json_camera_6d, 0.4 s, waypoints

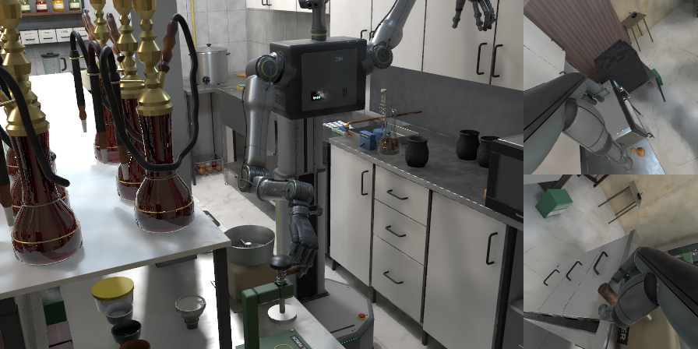R 111 297 1763, -34 93 15, 42 29 -86, 21, tips 18 29 148, 18 83 149, 7 52 88, -12 48 79, -26 46 71. L 762 -549 2059, 3 94 33, -42 -29 86, 114, tips 18 13 147, 25 -124 148, 5 -124 149, -15 -125 145, -33 -123 122. Camera 1775, -3 -94 -33
{"right": {"position": [0.111, 0.297, 1.763], "rotation": [0.840, 0.229, 0.492, 0.424, 0.290, -0.858], "gripper": 0.021, "thumb": [0.018, 0.029, 0.148], "index": [0.018, 0.083, 0.149], "middle": [0.007, 0.052, 0.088], "ring": [-0.012, 0.048, 0.079], "little": [-0.026, 0.046, 0.071]}, "left": {"position": [0.762, -0.549, 2.059], "rotation": [-0.907, 0.168, -0.386, -0.420, -0.287, 0.861], "gripper": 0.114, "thumb": [0.018, 0.013, 0.147], "index": [0.025, -0.124, 0.148], "middle": [0.005, -0.124, 0.149], "ring": [-0.015, -0.125, 0.145], "little": [-0.033, -0.123, 0.122]}}

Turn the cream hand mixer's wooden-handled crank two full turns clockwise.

{"right": {"position": [0.104, 0.316, 1.767], "rotation": [0.841, 0.228, 0.490, 0.424, 0.285, -0.860], "gripper": 0.011, "thumb": [0.018, 0.034, 0.148], "index": [0.018, 0.074, 0.149], "middle": [0.007, 0.052, 0.088], "ring": [-0.012, 0.048, 0.078], "little": [-0.025, 0.046, 0.071]}, "left": {"position": [0.761, -0.549, 2.058], "rotation": [-0.907, 0.168, -0.386, -0.420, -0.288, 0.861], "gripper": 0.114, "thumb": [0.018, 0.013, 0.147], "index": [0.025, -0.124, 0.148], "middle": [0.005, -0.124, 0.149], "ring": [-0.015, -0.125, 0.145], "little": [-0.033, -0.123, 0.122]}}
